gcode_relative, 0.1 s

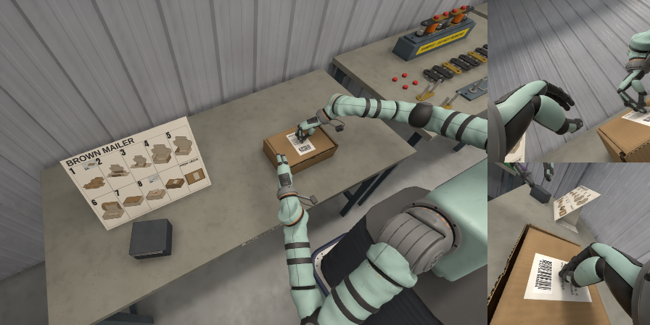R 542 126 93, -11 22 -97, 49 86 14, 0, tips 11 41 102, 18 37 104, 3 38 102. L 444 293 178, 76 -40 -51, -57 -2 -82, 27, tips 13 -19 104, 18 -59 105, 4 -58 105. Base. Camera 69 624 896, 50 -24 -83, -46 -89 -2

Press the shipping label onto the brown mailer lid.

T1 G91 G1 X-0.1 Y0.1 Z0.7
T1 M100 (thumb) 0.2 -0.7 1.1
T2 G91 G1 X0.0 Y0.0 Z0.0 A0.0 B0.0 C0.0 S27.1
T2 M100 (index) 0.3 -2.5 0.2
T2 M100 (middle) 0.0 -2.3 0.8
